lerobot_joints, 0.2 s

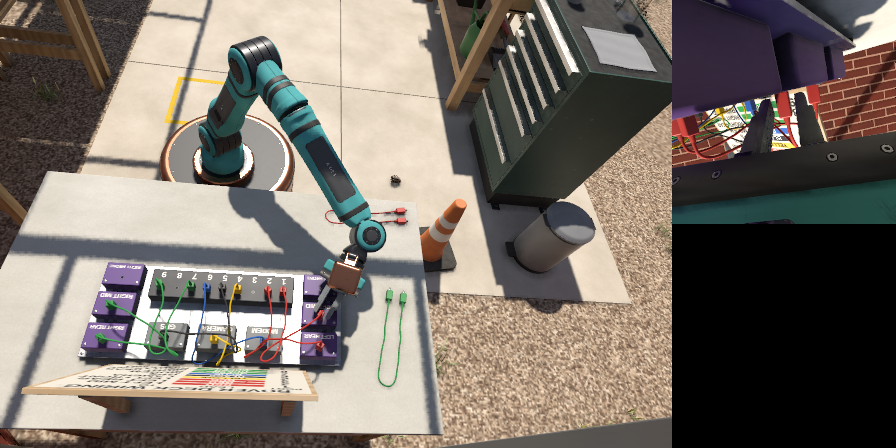R joints -47 23 90 -76 63 105, 795 513 907, 86 -34 -38, 37 93 0, 24. Camera 1151 457 1889, -53 4 -85, -15 98 14
{"j1.pos": -47.4, "j2.pos": 23.1, "j3.pos": 89.8, "j4.pos": -75.7, "j5.pos": 62.9, "j6.pos": 105.3, "grip.pos": 22}

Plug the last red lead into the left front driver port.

{"j1.pos": -48.5, "j2.pos": 21.7, "j3.pos": 87.3, "j4.pos": -70.0, "j5.pos": 65.7, "j6.pos": 100.8, "grip.pos": 22}
